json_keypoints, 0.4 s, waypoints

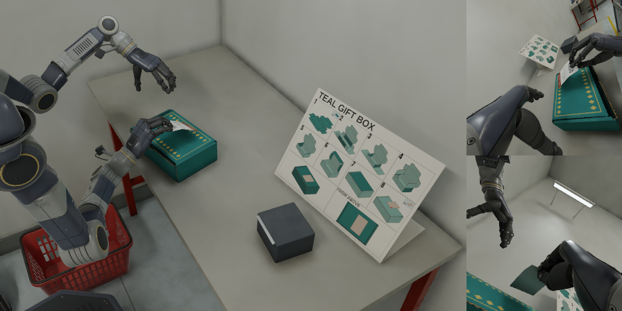R 535 49 950, 98 6 -21, 21 2 98, 0, tips 16 41 124, 21 50 126, 3 53 125, -11 56 120, -27 56 109. L 602 219 967, 10 -18 -98, -47 86 -21, 96, tips 15 15 122, 21 -105 124, 4 -109 124, -13 -110 120, -29 -108 100. Base. Camera 21 -927 1774, 47 59 -66, 78 -63 0
{"right": {"points": [418.4, 42.2, 975.1, 533.4, 49.1, 939.9, 537.6, 49.4, 959.4], "thumb": [15.5, 40.7, 123.7], "index": [21.0, 50.5, 125.6], "middle": [3.4, 53.2, 124.9], "ring": [-11.3, 55.7, 120.5], "little": [-27.5, 56.2, 109.3]}, "left": {"points": [590.1, 241.4, 1084.5, 574.8, 269.3, 955.1, 628.8, 169.5, 979.2], "thumb": [14.9, 15.2, 121.6], "index": [20.8, -105.4, 124.2], "middle": [3.7, -109.0, 123.9], "ring": [-12.6, -109.6, 120.5], "little": [-28.6, -107.7, 100.1]}, "base": [0.0, 0.0, 0.000]}

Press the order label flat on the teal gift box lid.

{"right": {"points": [417.8, 49.3, 973.1, 532.7, 56.9, 937.8, 537.0, 57.2, 957.7], "thumb": [17.8, 52.0, 119.5], "index": [20.8, 48.0, 124.4], "middle": [3.6, 51.0, 123.9], "ring": [-11.0, 55.3, 120.5], "little": [-27.4, 55.4, 109.3]}, "left": {"points": [590.2, 241.3, 1084.3, 574.9, 269.3, 954.9, 628.9, 169.5, 978.9], "thumb": [15.0, 14.6, 122.2], "index": [20.8, -108.1, 122.8], "middle": [3.8, -108.8, 124.0], "ring": [-12.6, -109.3, 120.4], "little": [-28.6, -107.9, 100.2]}, "base": [0.1, 0.0, 0.000]}
